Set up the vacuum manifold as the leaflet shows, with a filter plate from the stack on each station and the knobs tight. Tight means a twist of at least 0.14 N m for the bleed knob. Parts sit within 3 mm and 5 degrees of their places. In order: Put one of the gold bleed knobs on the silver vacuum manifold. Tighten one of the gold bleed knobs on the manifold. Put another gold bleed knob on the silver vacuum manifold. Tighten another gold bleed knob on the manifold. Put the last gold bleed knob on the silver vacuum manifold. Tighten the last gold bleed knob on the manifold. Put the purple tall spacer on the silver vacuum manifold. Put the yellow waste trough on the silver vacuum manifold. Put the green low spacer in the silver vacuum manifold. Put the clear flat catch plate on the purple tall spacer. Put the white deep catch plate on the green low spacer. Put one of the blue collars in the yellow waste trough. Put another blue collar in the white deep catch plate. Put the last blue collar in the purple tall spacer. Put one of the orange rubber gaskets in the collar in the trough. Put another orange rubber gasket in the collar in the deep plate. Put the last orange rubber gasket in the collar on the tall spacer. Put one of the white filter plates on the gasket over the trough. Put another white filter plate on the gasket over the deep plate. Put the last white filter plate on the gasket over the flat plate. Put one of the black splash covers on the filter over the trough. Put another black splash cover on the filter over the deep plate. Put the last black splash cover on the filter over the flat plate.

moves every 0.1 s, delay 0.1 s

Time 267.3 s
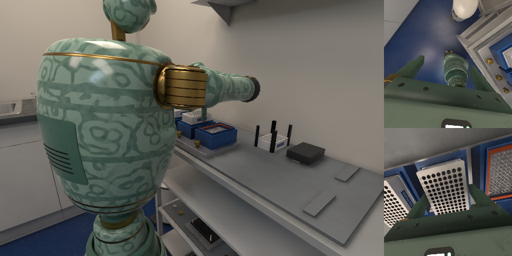C519 R511571493500600500561500420096e555528437 L417549524500600500597500474110e348505503

R502480500
R509472497
R520469492
R534478487e518490479
R546491483
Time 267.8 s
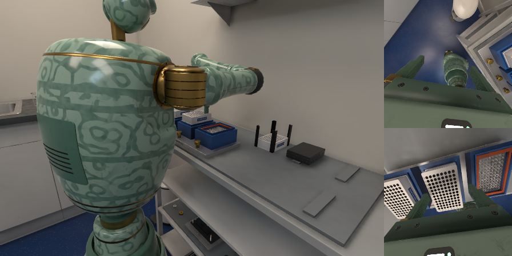C519 R515561491500600500561500420096e557520435 L417549524500600500597500474110e348505503

R550499481
R551500481
R549500482e516507470
R550499481500500500503e514508471
R550500481e512506472
